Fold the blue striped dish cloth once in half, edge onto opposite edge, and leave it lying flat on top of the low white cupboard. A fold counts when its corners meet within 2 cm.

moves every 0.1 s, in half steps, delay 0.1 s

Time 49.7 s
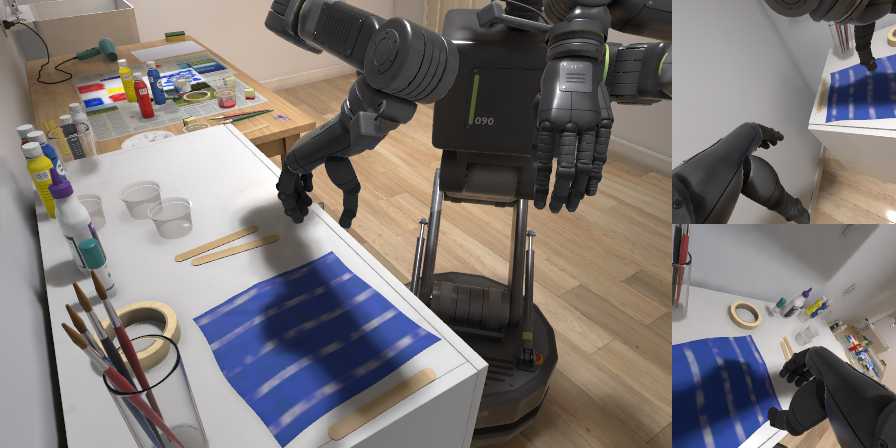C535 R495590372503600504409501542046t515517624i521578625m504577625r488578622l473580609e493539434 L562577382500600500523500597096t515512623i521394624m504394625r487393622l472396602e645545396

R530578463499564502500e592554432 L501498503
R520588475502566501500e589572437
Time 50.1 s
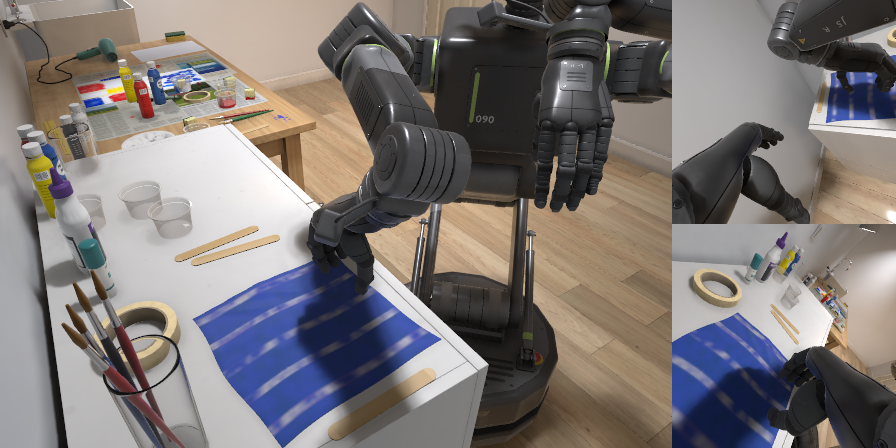C535 R500610365504600503442500581046t515517624i521578625m504577625r488578622l473580609e511552421 L562578382500600500523500597096t515512623i521394624m504394625r487393622l472396602e645545396

R503534499497526501500
R501512506
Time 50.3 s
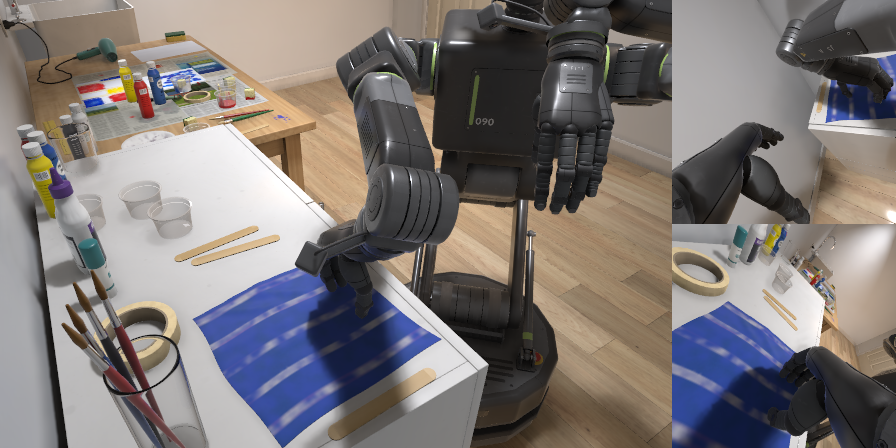C535 R501612364504600503447500585046t515517624i521578625m504577625r488578622l473580609e513556419 L562577381500600500523500597096t515512623i521394624m504394625r487393622l472396602e645545396

hold
R499498504500500500500
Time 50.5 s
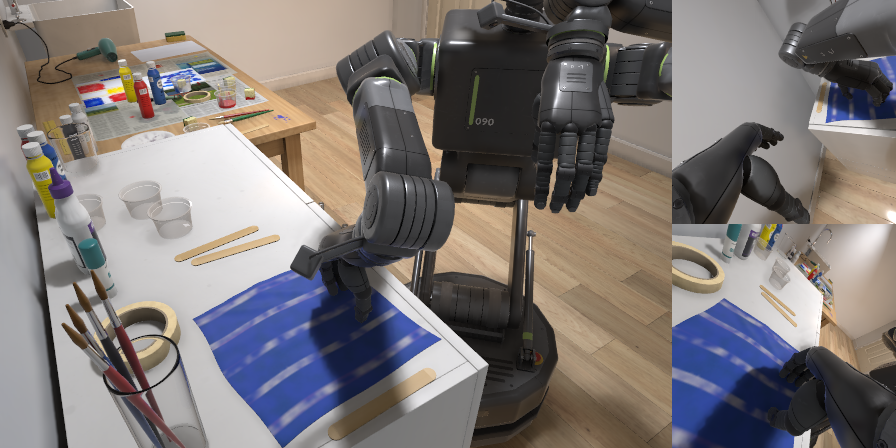C535 R501613365504600502448500585046t515517624i521578625m504577625r488578622l473580609e513556420 L562577382500600500523500597096t515512623i521394624m504394625r487393622l472396602e645544396

hold
hold
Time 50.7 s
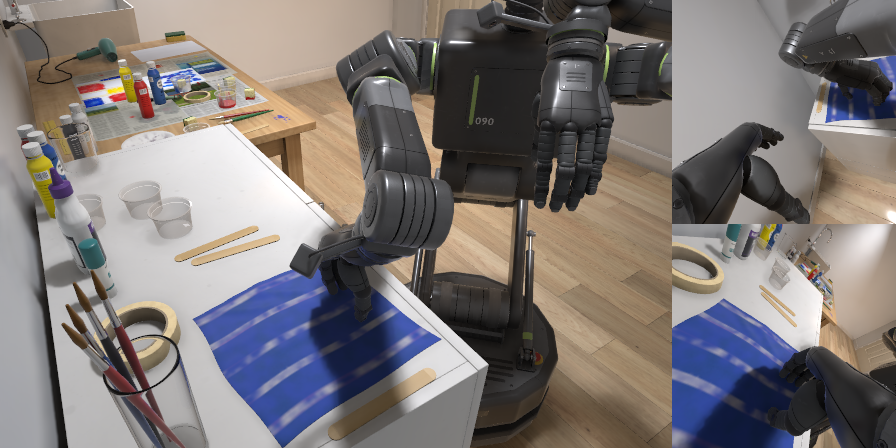C535 R500613365504600502448500586046t515517624i521578625m504577625r488578622l473580609e513556419 L562577382500600500523500597096t515512623i521394624m504394625r487393622l472396602e645545396

hold
hold
R501494506
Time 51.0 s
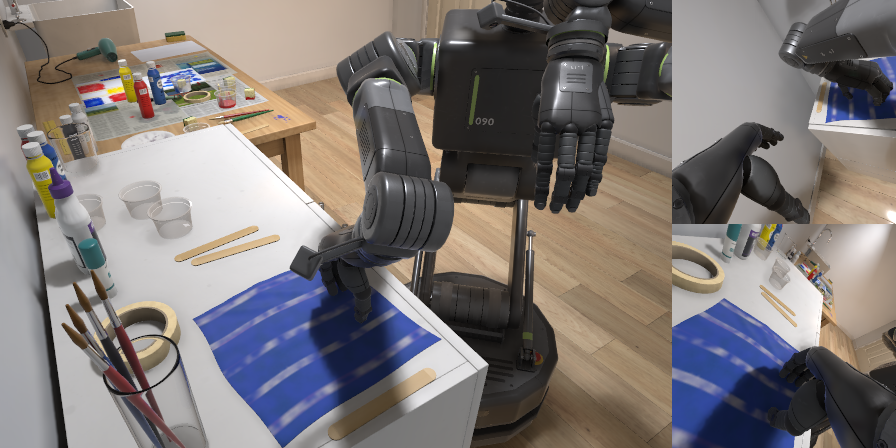C535 R501613365504600503448500586046t515517624i521578625m504577625r488578622l473580609e513556419 L562577382500600500523500597096t515512623i521394624m504394625r487393622l472396602e645545396

hold
hold
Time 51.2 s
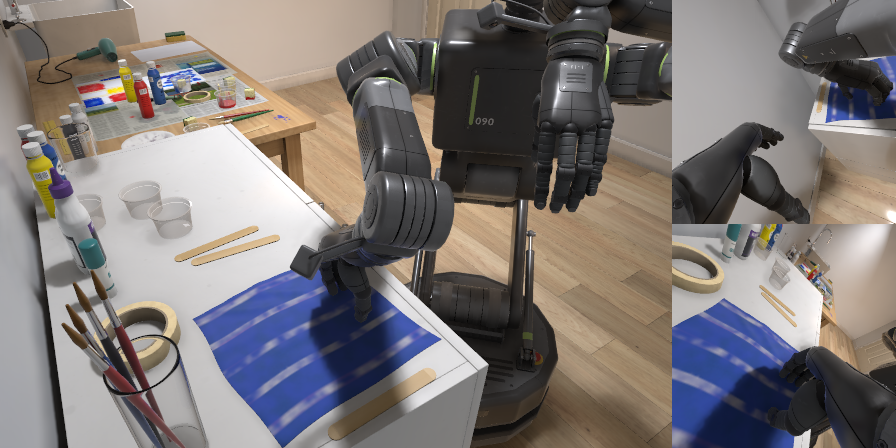C535 R501612365504600503448500586046t515517624i521578625m504577625r488578622l473580609e513556420 L562577382500600500523500597096t515512623i521394624m504394625r487393622l472396602e645545396

hold
R499500504
